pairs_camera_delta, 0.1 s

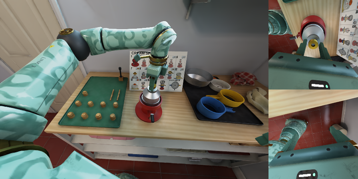R 441 152 264, 0 73 68, 100 1 -2, 110. L 94 -22 447, 0 73 69, 45 -61 65, 42. Base. Head 23 43. Camera 507, 0 -73 -68

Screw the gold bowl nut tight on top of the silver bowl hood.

R: position x=+0 y=+0 z=+0 | L: position x=+0 y=+1 z=+0 rotation rx=+0.0 ry=-20.5 rz=-19.1 | base forward=+0 left=+0 turn_left=+0.0
